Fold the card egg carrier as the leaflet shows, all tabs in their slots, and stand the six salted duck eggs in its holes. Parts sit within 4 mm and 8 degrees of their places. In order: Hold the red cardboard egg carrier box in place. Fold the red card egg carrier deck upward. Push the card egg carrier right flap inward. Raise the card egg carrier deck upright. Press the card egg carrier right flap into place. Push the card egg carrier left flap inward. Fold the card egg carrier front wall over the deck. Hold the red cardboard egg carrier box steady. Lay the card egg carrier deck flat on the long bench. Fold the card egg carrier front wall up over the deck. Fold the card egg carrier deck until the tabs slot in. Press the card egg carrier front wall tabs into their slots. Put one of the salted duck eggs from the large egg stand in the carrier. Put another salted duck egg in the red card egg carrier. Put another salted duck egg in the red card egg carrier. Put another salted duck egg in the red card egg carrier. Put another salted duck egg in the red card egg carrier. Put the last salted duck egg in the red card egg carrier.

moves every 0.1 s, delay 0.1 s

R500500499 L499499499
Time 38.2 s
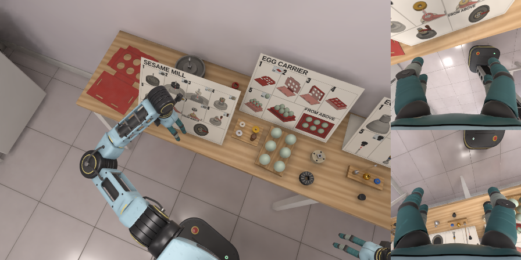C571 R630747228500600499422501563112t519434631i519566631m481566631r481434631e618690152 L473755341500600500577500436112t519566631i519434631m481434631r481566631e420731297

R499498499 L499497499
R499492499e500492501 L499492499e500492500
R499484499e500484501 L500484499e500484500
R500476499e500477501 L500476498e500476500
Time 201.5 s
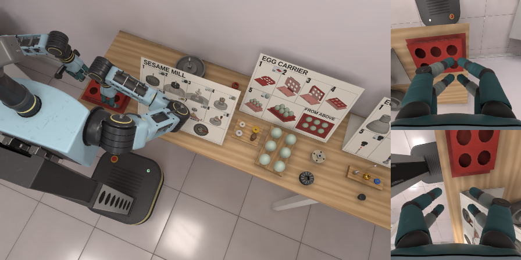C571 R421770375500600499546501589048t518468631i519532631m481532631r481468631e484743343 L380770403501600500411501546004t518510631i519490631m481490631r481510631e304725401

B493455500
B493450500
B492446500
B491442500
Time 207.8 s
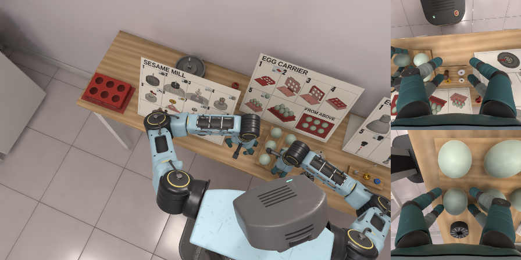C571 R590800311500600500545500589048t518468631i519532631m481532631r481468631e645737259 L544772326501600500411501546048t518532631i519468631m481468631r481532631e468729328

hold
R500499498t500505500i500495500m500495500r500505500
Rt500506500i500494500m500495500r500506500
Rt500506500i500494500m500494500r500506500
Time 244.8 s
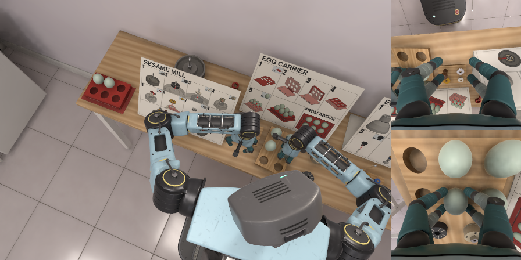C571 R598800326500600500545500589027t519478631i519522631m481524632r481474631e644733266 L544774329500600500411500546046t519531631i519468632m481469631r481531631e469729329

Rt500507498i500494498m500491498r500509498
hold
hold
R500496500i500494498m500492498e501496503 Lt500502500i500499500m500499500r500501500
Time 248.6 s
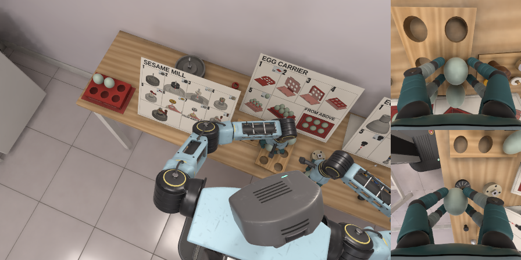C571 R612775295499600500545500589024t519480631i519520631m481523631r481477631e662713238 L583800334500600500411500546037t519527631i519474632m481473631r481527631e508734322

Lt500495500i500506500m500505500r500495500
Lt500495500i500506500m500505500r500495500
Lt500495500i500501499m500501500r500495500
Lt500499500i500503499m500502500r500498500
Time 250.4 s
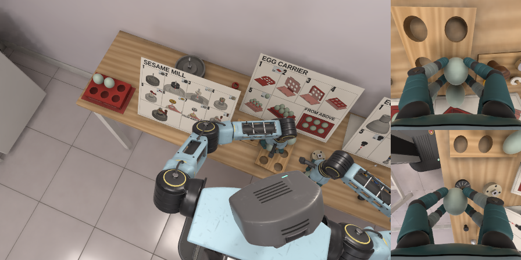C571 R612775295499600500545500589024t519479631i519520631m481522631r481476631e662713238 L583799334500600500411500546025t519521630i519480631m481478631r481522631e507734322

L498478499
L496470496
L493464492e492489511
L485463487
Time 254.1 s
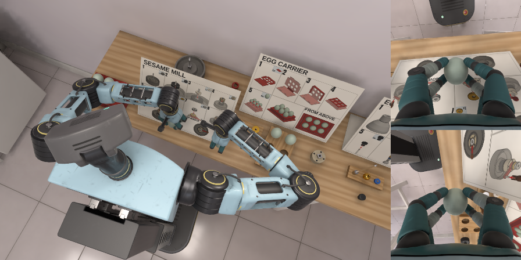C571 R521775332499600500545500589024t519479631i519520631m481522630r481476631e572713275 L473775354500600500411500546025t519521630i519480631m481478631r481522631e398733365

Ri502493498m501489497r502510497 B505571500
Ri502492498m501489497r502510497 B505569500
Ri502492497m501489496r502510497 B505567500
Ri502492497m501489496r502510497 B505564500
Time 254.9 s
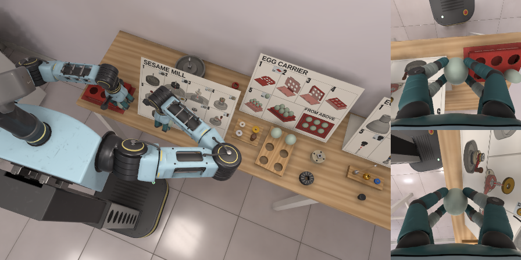C571 R465775354500600500545500589024t519479631i519520631m481522630r481477631e513713298 L417775377500600500411500546025t519521630i519480631m481478631r481522631e340733388

Ri502492498m501489497r502510497 B503542500
Ri502492497m501489497r502509497 B503537500
Ri502492497m501489497r502509497 B502531500
Ri502492497m501488497r502509497 B502525500
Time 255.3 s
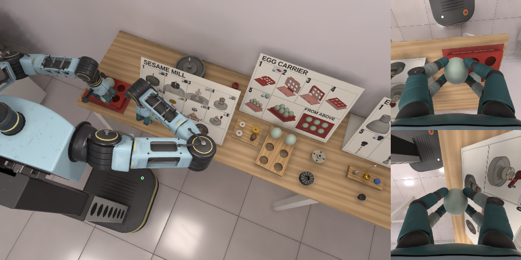C571 R449775361500600500545500589024t519479631i519520631m481522630r481477631e498713304 L400775383500600500411500546025t519521630i519480631m481478631r481522631e325733394

Ri502492498m501489497r502510498 B502519500
Ri502492498m501489497r502510498 B501513500
Ri502492498m501489497r502510498 B500507500
Ri502492498m502489497r502510497 L501499498
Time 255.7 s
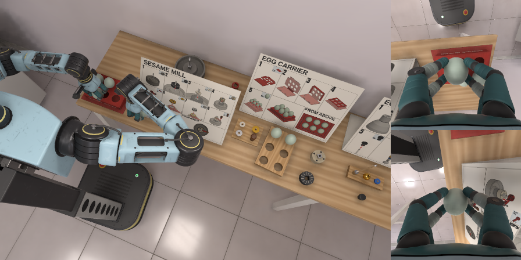C571 R442775364500600500545500589024t519479631i519520631m481522630r481477631e492713306 L393775386500600500411500546025t519521630i519480631m481478631r481522631e319733396

Ri502492498m502489497r502510497
Ri502492498m502489497r502510497
Rt500506498i502492498m502489497r502509497
Ri502492497m502488497r502509497
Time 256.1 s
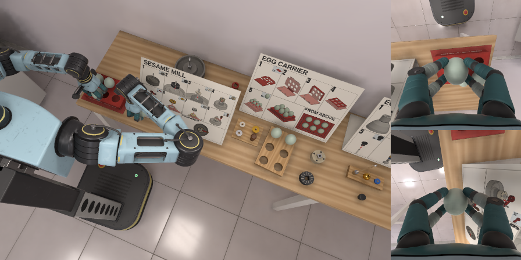C571 R442775363499600500545500589024t519479631i519520631m481523630r481477631e492713306 L394775386500600500411500546025t519521630i519480631m481478631r481522631e319733396

Ri502492497m502488497r502509497 Lt500495499i500509497m500510497r500489496
Ri502492497m502488497r502509497
Ri502492498m502489497r502510498
Ri502492498m502489497r502510498
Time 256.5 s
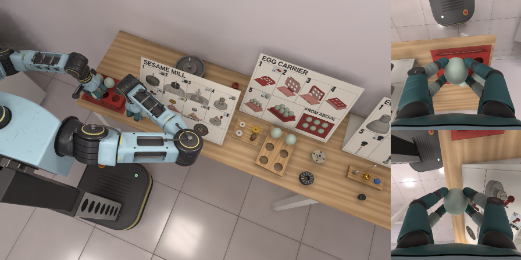C571 R442775363499600500545500589024t519480631i519520631m481522631r481477631e492713306 L394775386500600500411500546025t519521631i519480631m481478631r481522631e319733396

Ri502492498m502489497r502510498
Ri502492498m502489497r502510498
Ri502492497m502489496r502510497
Ri502492497m502489496r502510497 L498499500
R496499501i502492497m502489496r502510497 L496500502
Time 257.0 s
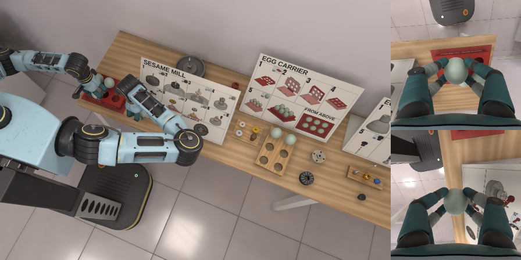C571 R442775363499600500545500589024t519480631i519520631m481522630r481477631e492713306 L394775386500600500411500546025t519521631i519479631m481478631r481522631e319733396

R493499502i502492498m502489497r502509497 L493501506
R487500506500499500500i502492498m502489497r502509497 L487503512500499500500
R481500509500497500500i502492498m502489497r502510497 L482504518500498500500
R477501511500496500500i502492498m502489497r502509497 L477507524500496500500
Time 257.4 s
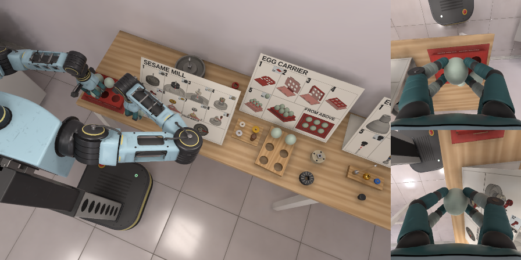C571 R439775365499600500544500590024t519480631i519520631m481522630r481477631e491714308 L391776389500600500411500546025t519521631i519479631m481478631r481522631e317732397

R475501512500495500500i502492498m502489497r502509497 L475510527500495500500
R472501513501494500500i502492498m502488497r502509498 L476515527500494500500
R471500513501494500500i502492498m502488497r502509498 L479520525501494500500
R474500512i502492498m502488497r502509498 L484525519
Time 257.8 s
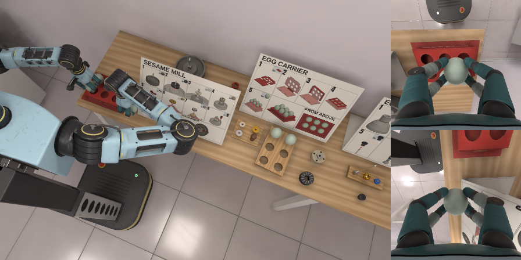C571 R431776370499600500538500592024t519480631i519520631m481522630r481477631e488720317 L383780398500600500408500540025t519521631i519479631m481478631r481522630e308732397

R477500510500498500500i502492498m502489497r502510498 L489528512
R482500509i502492498m502489497r502510498 L494527505500499500500
R485500507i502492497m502489496r502510497 L497522501
R490500504i502492497m502489496r502510497 L498516499
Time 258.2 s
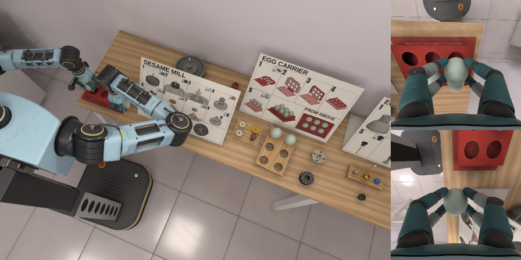C571 R422776374499600500536500593024t519480631i519520631m481522631r481477631e482726327 L379791403500600500407500537025t519521631i519479631m481478631r481522630e303734395

R493500502i502492497m502489496r502510497 L499510499
Ri502492498m502489497r502509497
Rt499506498i502492498m502489497r502509497
R499499499i502492498m502489497r502509497
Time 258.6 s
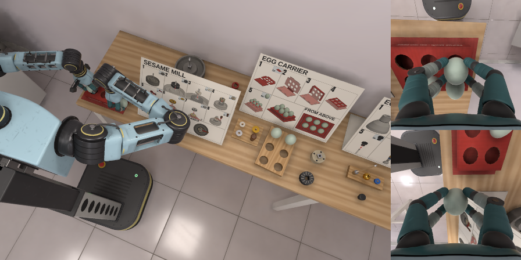C571 R421776375499600500536500593024t519480631i519520631m481522630r481477631e481727329 L379794403500600500407500537025t519521631i519479631m481478631r481522630e303735394

Ri502492498m502489497r502509498
Ri502492498m502488497r502509498
Ri502492498m502488497r502509498
Ri502492498m502488497r502509498
Ri502492498m502488497r502509498 L500499499
Ri502492498m502488497r502509498
Ri502492497m502488496r502510497
Ri502492497m502488496r502510497 L500500499
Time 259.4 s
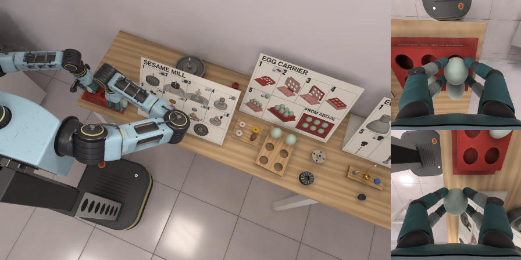C571 R421776375499600500536500593024t518480631i519520631m481522631r481477631e481727329 L380794403500600500407500537025t519521631i519479631m481478631r481522630e304735394

Ri502492497m502488496r502510497
Ri502492498m502489497r502509498
Ri502492498m502489497r502509498
Ri502492498m502489497r502509498 L499500498
Ri502492498m502489497r502510498 L499503497
Ri502492498m502489497r502510498 L499505497
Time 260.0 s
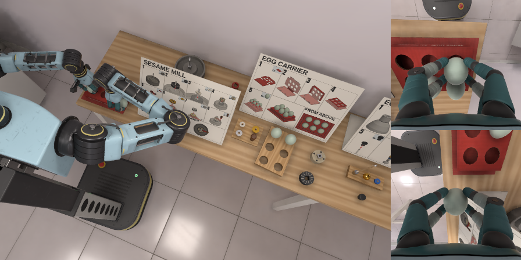C571 R421776375499600500536500593024t518480631i519520631m481522631r481476631e481727329 L380794402500600500407500537025t519521631i519479631m481478631r481522630e304735394

Ri502492497m502488496r502510497 L499506497
Ri502492497m502488496r502509497 L499505498
Ri502492497m502488496r502509497 L499505499
Ri502492498m502489497r502509497
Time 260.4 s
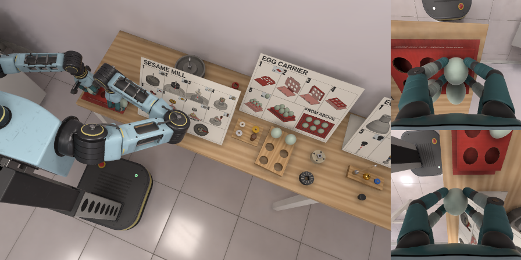C571 R421776375499600500536500593024t518480631i519520631m481522631r481476631e481727329 L379796402500600500407500537025t519521631i519479631m481478631r481522630e304736393

Ri502493498m502489496r502510497
Ri502493498m502489496r502510497 L499501499
Ri502492498m502489497r502509498
Ri502492498m502488497r502509498
Ri502492498m502488497r502509498
Ri502492498m502488497r502509498
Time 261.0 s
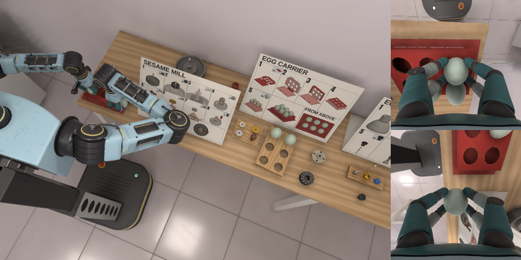C571 R421776375499600500536500593024t518480631i519520631m481522631r481476631e481727329 L379797402500600500407500537025t519521631i519480631m481478631r481522630e304736393

Ri502492498m502488497r502510498
Ri502492498m502488497r502510498
Ri502492497m502488496r502510497 L499499499
Ri502492497m502488496r502509497
Ri502492497m502488496r502509497
Ri502492498m502489496r502509497
Ri502493498m502489496r502510497
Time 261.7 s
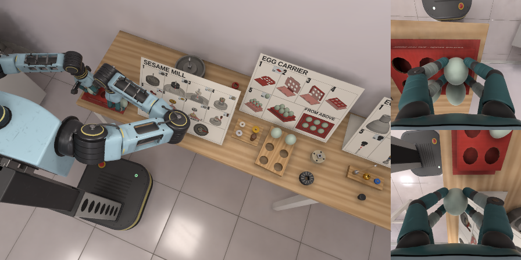C571 R421776375499600500536500593024t518479631i519520631m481522631r481476631e481727329 L379797402500600500407500537025t519521631i519480631m481478631r481522630e304736393

Ri502493498m502489496r502510497 L499500499t500498499i500505499m500506498r500494498
Ri502492498m502489497r502509498 Lt500499500i500501500m500501500r500499500
Ri502492498m502488497r502509498 Lt500502500i500498500m500498500r500502500
Ri502492498m502488497r502509498 Lt500504500i500496500m500496500r500504500
Ri502492498m502488497r502510498 Lt500510500i500489500m500491500r500509500
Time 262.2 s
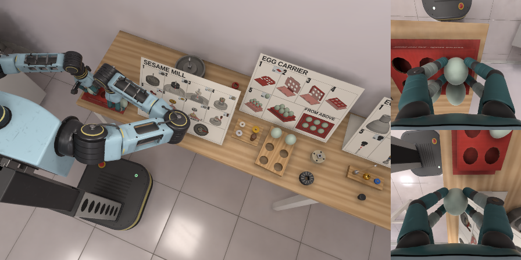C571 R421776375499600500536500593024t518480631i519520631m481522631r481476631e481727329 L379797402500600500407500537029t519523631i519477631m481476631r481524631e303736393

Ri502492498m502488497r502510498 Lt500511500i500488499m500489500r500512500
Ri502492498m502488497r502510498 Lt500507500i500492499m500492500r500507500
Ri502492497m502488496r502509497 Li500497500m500497500r500502500
Ri502492498m502488496r502509497
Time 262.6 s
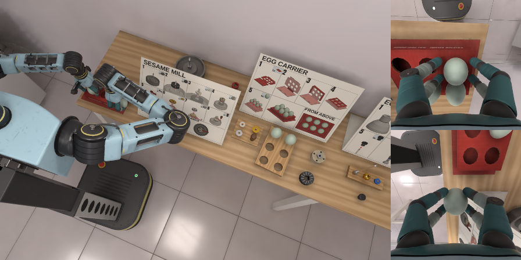C571 R421776375499600500536500593024t518480631i519520631m481522631r481477631e481727329 L379797402500600500407500537049t519532631i519467631m481467631r481533631e303736393

Ri502492498m502488496r502510497
Ri502493498m502489497r502510497
Ri502492498m502489497r502510498
Ri502492498m502489497r502510498 L500499499
Ri502492497m502488496r502509497 L500497499
R499499501i502492497m502488496r502509497 L500492499
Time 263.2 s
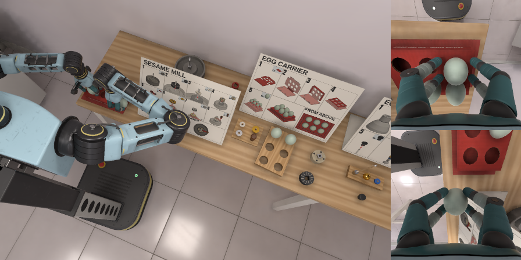C571 R421776375499600500536500593024t518480631i519520631m481522631r481477631e481727329 L379797402500600500407500537049t519532631i519467631m481467631r481533631e303736393

R498500505i502492497m502488496r502509497 L499485499
R496500512i502493498m502489497r502510498 L498477499
R493500520i502493498m502489496r502510497 L496470498
R491499528i502493498m502489496r502510497 L494466497500501500500
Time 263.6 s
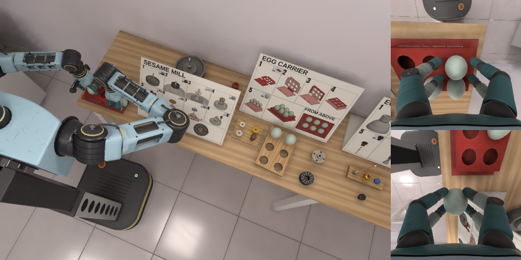C571 R420777377499600500536501593024t518479631i519520631m481522631r481476631e479728332 L379791402500600500407500537049t519532631i519467631m481467631r481533631e303734395

R489500535i502493498m501489497r502510497 L489466497500503500500
R489502539i502493498m501488497r502509498 L482470497500504500500
R487505541i502492498m501488497r502509498 L474474496500505501500
R486509540i502492498m501488497r502509498 L469479495500506501500
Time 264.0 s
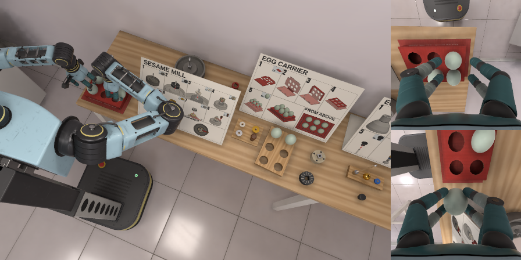C571 R417777388499600499536501593024t518480631i519520631m481522631r481477631e474729339 L376781401501600501408500540049t519532631i519467631m481467631r481533631e300731396

R486514537i502492498m501488497r502510498 L467485495500506501500
R488519531i502492498m501488497r502510498 L471490496499505500500
R492525521i502492498m501488496r502510497 L479495497
R495528512i502492498m501488496r502509497 L487498497
